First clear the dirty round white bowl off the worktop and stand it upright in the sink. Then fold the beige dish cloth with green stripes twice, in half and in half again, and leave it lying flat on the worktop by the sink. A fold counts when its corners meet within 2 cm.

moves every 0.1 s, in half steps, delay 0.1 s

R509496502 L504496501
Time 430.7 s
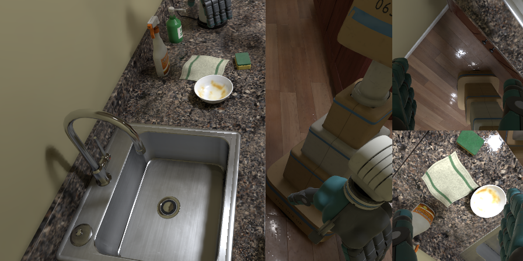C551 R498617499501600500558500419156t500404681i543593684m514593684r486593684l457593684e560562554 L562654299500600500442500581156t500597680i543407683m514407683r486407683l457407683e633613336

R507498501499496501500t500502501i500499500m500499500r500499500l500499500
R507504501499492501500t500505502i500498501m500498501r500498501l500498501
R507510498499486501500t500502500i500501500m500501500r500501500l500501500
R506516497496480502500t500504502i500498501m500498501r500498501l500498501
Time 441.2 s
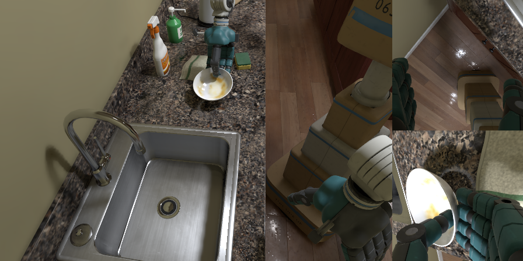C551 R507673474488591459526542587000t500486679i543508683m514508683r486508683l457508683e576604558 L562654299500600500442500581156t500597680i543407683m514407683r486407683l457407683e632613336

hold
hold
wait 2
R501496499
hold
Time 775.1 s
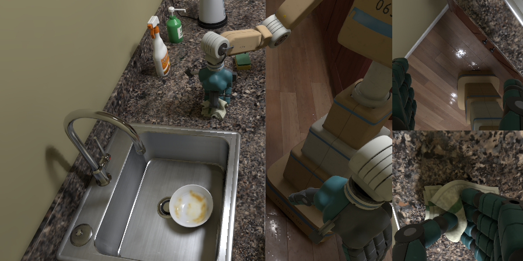C551 R505687442500600502519498598004t500487677i543517682m514517682r486517682l457517682e567642492 L563654299500600500442500581156t500597680i543407683m514407683r486407683l457407683e633614337

R492460503
R489458503497500500500
R482460502490502502500
R476462500486502503500
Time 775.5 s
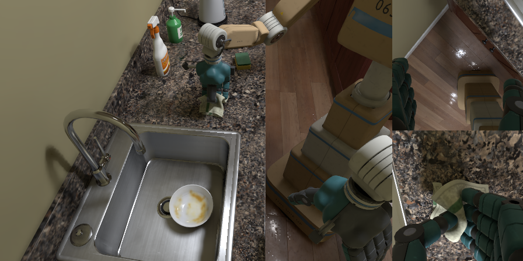C551 R502680442499600501520499598004t500487677i543517682m514517682r486517682l457517682e563638494 L563654299500600500442500581156t500597680i543407683m514407683r486407683l457407683e633614337

R472464495483504504500
R467466491483504504500
R463472490483504504500
R460476487482504505500
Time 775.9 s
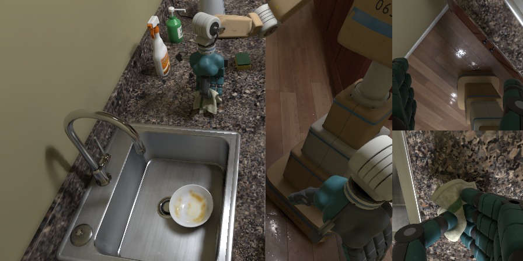C551 R496673441497599490522511597004t500487677i543517682m514517682r486517682l457517682e558633499 L563654300500600500442500581156t500597680i543407683m514407683r486407683l457407683e633614337

R463478487482504505500
R464478486482502505500
R468480484482502505500
R474482484483504506500
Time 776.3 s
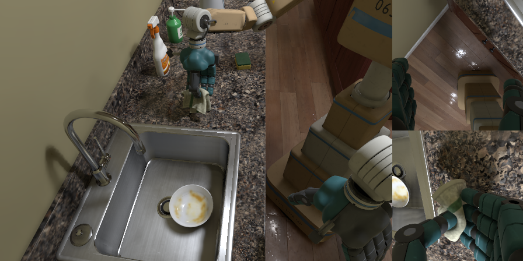C551 R486669438494597477524524594004t500486677i543516682m514516682r486516682l457516682e554628502 L563654299500600500442500581156t500597680i543407683m514407683r486407683l457407683e633614337

R474484484483504506500
R470484486483504506500
R467486486482504505500
R470486483482504505500
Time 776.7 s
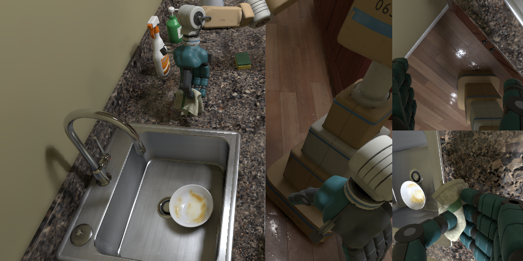C551 R478666434489593464525537589004t500486677i543516682m514516682r486516682l457516682e551625505 L563654299500600500442500581156t500597680i543407683m514407683r486407683l457407683e633614337

R475490483483504506500
R480492484486504506500
R485494489490502505500
R491496492492502503500
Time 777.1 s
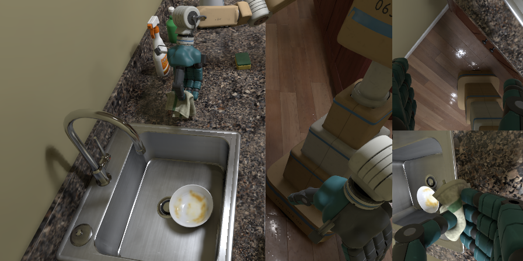C551 R472664431486588455526548584004t500486677i543516682m514516682r486516682l457516682e551624505 L563654299500600500442500581156t500597680i543407683m514407683r486407683l457407683e633614337

hold
hold
hold
hold
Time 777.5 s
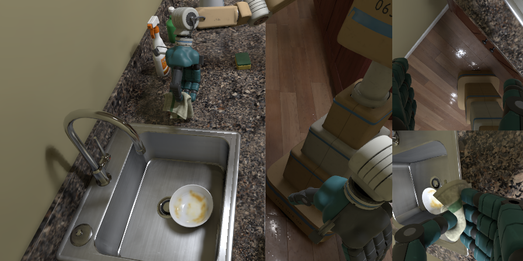C551 R471665430485587452526550583004t500486677i543516682m514516682r486516682l457516682e551624505 L563654299500600500442500581156t500597680i543407683m514407683r486407683l457407683e633614337

hold
hold
hold
hold
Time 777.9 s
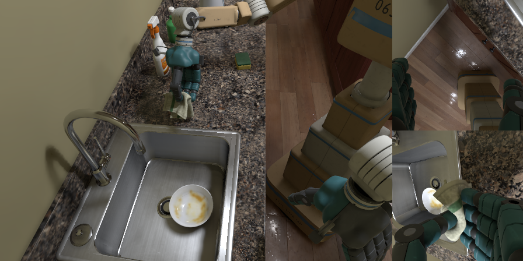C551 R471665430485587452526550583004t500486677i543516682m514516682r486516682l457516682e551624505 L563654299500600500442500581156t500597680i543407683m514407683r486407683l457407683e633614337

hold
hold
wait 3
R503498500
R504502501
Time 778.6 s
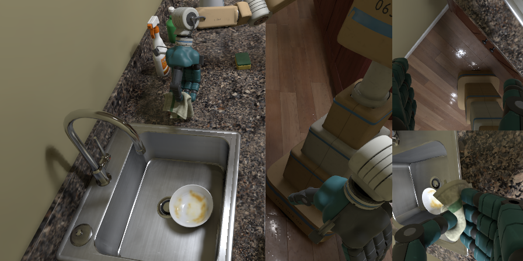C551 R471665430485587453526550583004t500486677i543516682m514516682r486516682l457516682e551624505 L563654299500600500442500581156t500597680i543407683m514407683r486407683l457407683e633614337

R506504503
R504506504
R504504504
R506504505
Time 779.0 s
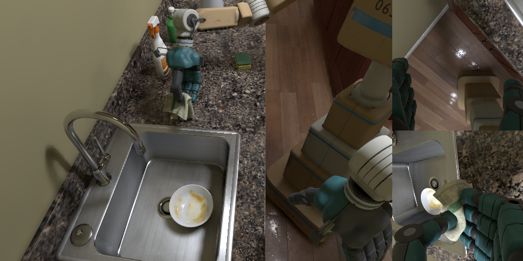C551 R471667430485587453526550583004t500486677i543516682m514516682r486516682l457516682e551625505 L563654299500600500442500581156t500597680i543407683m514407683r486407683l457407683e633614337

R506504505
R505506507
R506506508
R506506508
